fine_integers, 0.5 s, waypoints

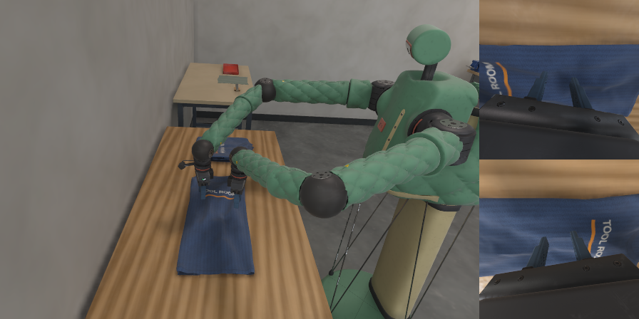R 891 -2 106, 1 -3 -100, 19 -98 3, 44. L 740 57 106, 0 2 -100, 22 98 2, 44. Base. Camera 835 1176 910, -7 -88 -47, -100 5 6
89112,-155,10616,31012,3043,49,4393,74036,5682,10560,-3407,-31198,-309,4383,0,0,0

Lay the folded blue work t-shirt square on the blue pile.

90797,2723,9758,31413,-125,-1,4393,74371,2977,9536,-230,-31382,-30,4383,-2,4,0
